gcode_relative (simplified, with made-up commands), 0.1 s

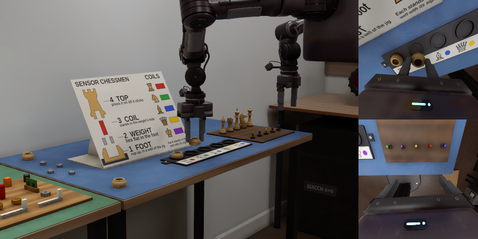R 323 -242 125, 0 0 -100, 0 -100 0, 110. L 457 200 57, 0 0 -100, -56 -83 0, 38. Base. Camera -488 1615 429, 57 -80 -18, -81 -58 0

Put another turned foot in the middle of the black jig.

T1 G91 G1 X0.0 Y-0.4 Z-0.1
T2 G91 G1 X2.3 Y-19.7 Z-1.5 A0.0 B0.0 C0.0 S27.6
